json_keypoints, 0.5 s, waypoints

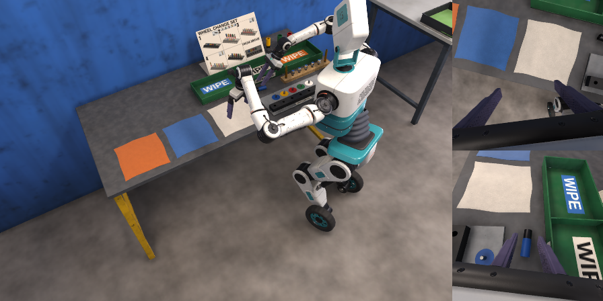R 546 39 891, 27 51 -82, 88 -48 -1, 48. L 414 410 1019, 21 0 -98, 0 -100 0, 128. Base. Camera -493 1416 2264, 47 -46 -76, -76 -64 -8
{"right": {"points": [513.7, -22.3, 988.9, 516.2, 55.0, 891.0, 575.8, 22.1, 890.3]}, "left": {"points": [389.5, 409.9, 1136.3, 414.3, 335.7, 1019.0, 414.1, 483.7, 1018.8]}, "base": [0.0, 0.0, 0.000]}

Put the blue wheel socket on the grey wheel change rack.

{"right": {"points": [514.9, -21.9, 935.2, 519.0, 54.7, 836.8, 578.3, 21.3, 836.9]}, "base": [-0.1, -0.1, 0.000]}
